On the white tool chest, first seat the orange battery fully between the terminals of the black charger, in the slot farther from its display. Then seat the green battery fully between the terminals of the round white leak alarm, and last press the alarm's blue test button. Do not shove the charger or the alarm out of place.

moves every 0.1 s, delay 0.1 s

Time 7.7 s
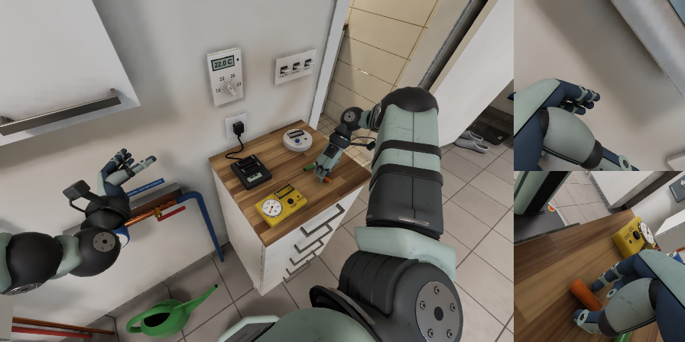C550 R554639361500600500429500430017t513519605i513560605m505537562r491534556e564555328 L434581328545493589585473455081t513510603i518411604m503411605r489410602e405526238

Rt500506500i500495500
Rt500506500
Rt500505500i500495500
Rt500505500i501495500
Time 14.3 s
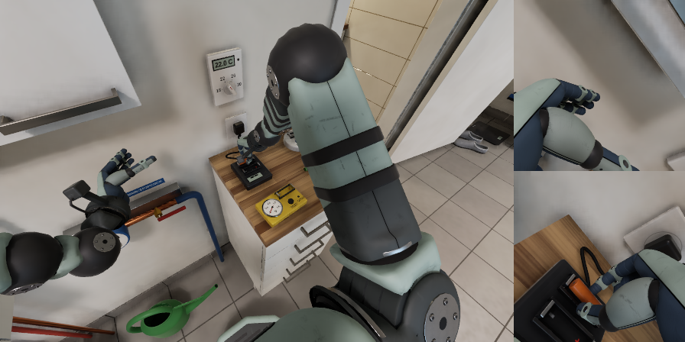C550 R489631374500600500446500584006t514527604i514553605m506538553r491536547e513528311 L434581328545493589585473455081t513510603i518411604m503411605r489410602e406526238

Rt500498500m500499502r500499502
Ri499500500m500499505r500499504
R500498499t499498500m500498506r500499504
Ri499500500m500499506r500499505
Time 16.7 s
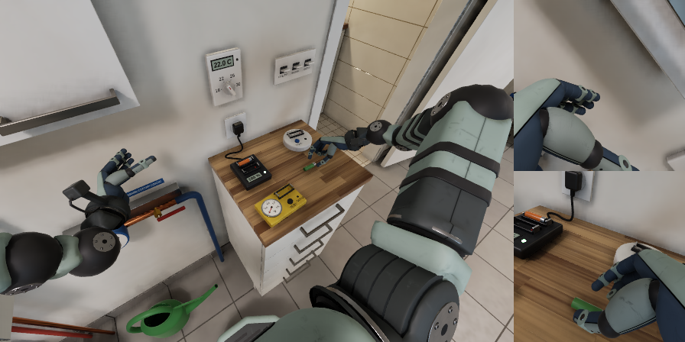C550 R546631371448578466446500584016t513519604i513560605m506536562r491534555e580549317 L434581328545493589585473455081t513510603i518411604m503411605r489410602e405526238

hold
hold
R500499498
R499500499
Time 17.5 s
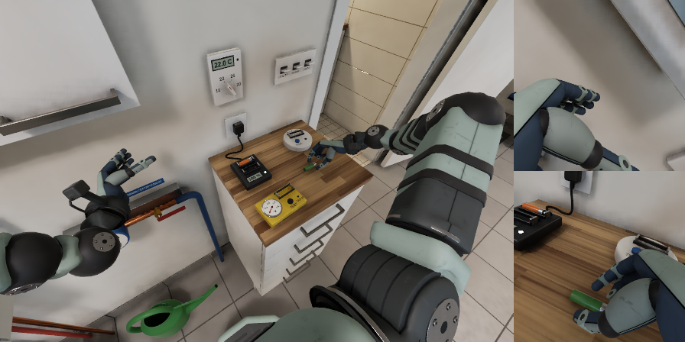C550 R547634372448579467446500584016t513519604i513560605m506536562r491534555e581552318 L434581328545493589585473455081t513510603i518411604m503411605r489410602e405526238

R498502501
R498501501
R497501502
R498502501
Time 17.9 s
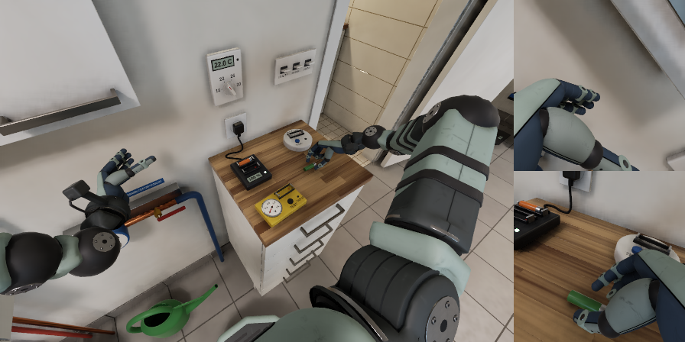C550 R546635373448579467446500584016t513519604i513560605m506536562r491534555e580554319 L434581328545493589585473455081t513510603i518411604m503411605r489410602e405526238

R499502500
R500503499
R500503498
R499503498
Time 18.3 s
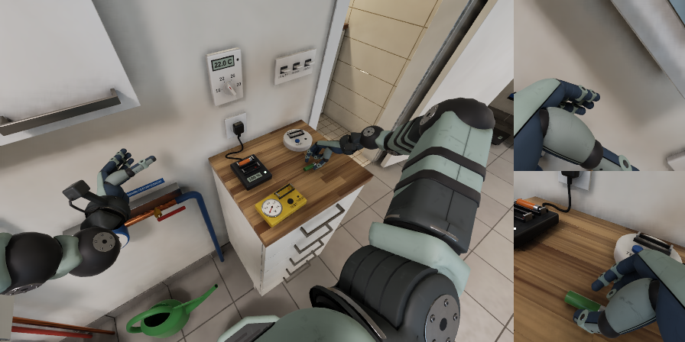C550 R545637374448579467446500584016t513519604i513560605m506536562r491534555e580555320 L434581328545493589585473455081t513510603i518411604m503411605r489410602e405526238

R499503498
R500503499
R500503499
R500504498
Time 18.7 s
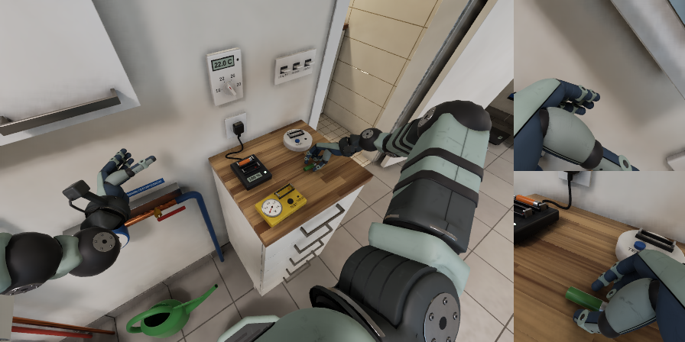C550 R545638374448579467446500584016t513519604i513560605m506536562r491534555e581557320 L434581328545493589585473455081t513510603i518411604m503411605r489410602e405526238

R500499498
hold
hold
hold
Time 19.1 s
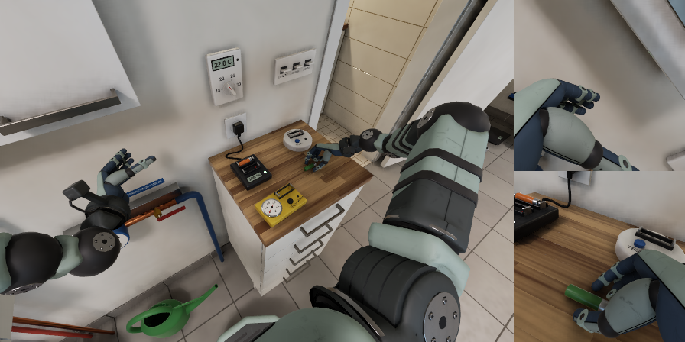C550 R545639374448579467446500584016t513519604i513560605m506536562r491534555e581557320 L434581328545493589585473455081t513510603i518411604m503411605r489410602e405526238

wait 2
Rt499500500
Rt499504500i499497500
R499498498t500505500i500495500
hold
Rt500504500i500495500
R500499499t500504500i500495500
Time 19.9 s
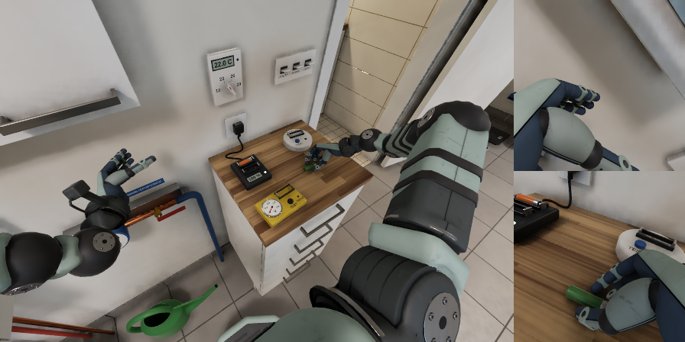C550 R545639374448579467446500584010t513523604i513556605m506536562r491534555e581557320 L434581328545493589585473455081t513510603i518411604m503411605r489410602e405526238

Ri500495500
Rt500504500i501495500
Rt500504500
Rt500503499i501496499
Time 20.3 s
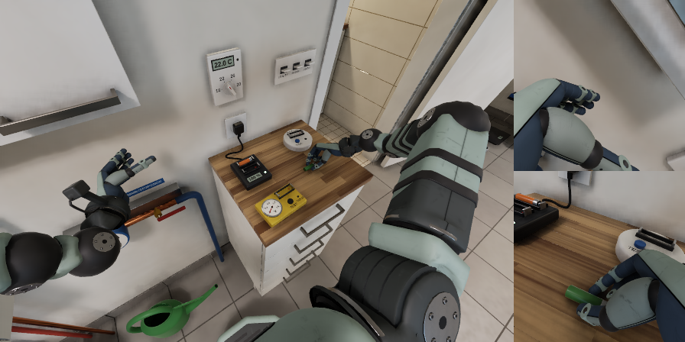C550 R545639374448579467446500584004t513526605i513552606m506536562r491534555e581557320 L434581328545493589585473455081t513510603i518411604m503411605r489410602e405526238

Rt500507497i501492497m500500498r500500499
Rt501512496i502488495m500500497r500500497
hold
Rt501512496m500500497
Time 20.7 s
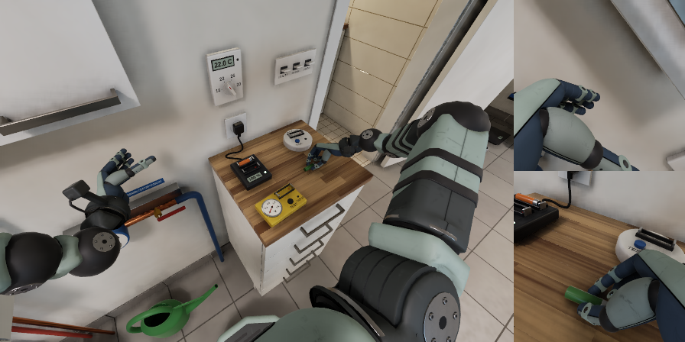C550 R545639374448579467446500584003t513527604i513550605m506536561r491534554e581557320 L434581328545493589585473455081t513510603i518411604m503411605r489410602e405526238

Rm500500497r500500498
Rr500500498
Rm500500497r500500498
hold
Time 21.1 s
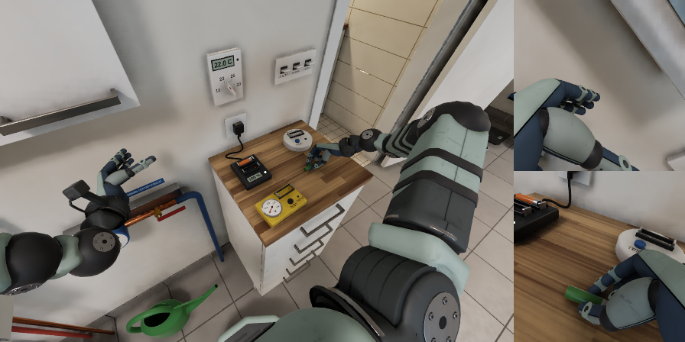C550 R545639374448579467446500584002t513528604i514550605m506536557r491534551e581557320 L434581328545493589585473455081t513510603i518411604m503411605r489410602e405526238

Rm500500497r500501498
hold
R499498498
Rt502511496m500501499r500501498
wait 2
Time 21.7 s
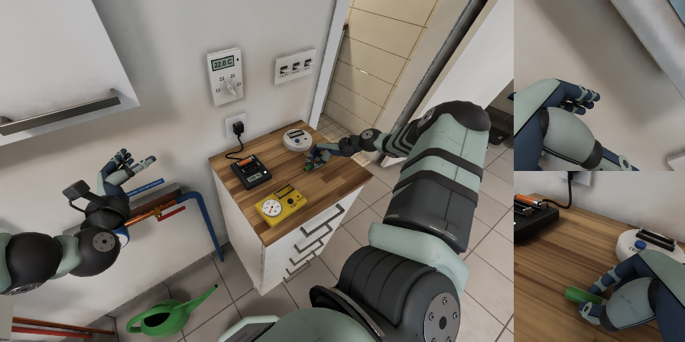C550 R545639374448579467446500584002t513528604i514550605m506537554r491535548e580557320 L434581328545493589585473455081t513510603i518411604m503411605r489410602e405526238

R499486501
R498473505
R496467514501502500500
R495468524502503501500
